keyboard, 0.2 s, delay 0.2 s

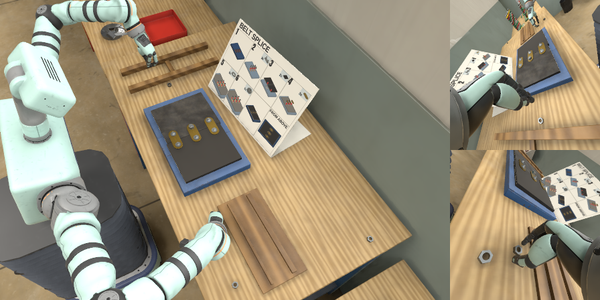R -30 1020 383, 0 100 0, 15 0 99, 16, tips 12 19 105, 12 60 106, 5 36 62. L -275 883 964, -1 100 0, -78 -1 63, 0, tips 11 -41 102, 17 -35 103, 3 -39 104. Base. Camera 1887, 0 83 55, 100 0 0

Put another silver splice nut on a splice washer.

R> f1 x1
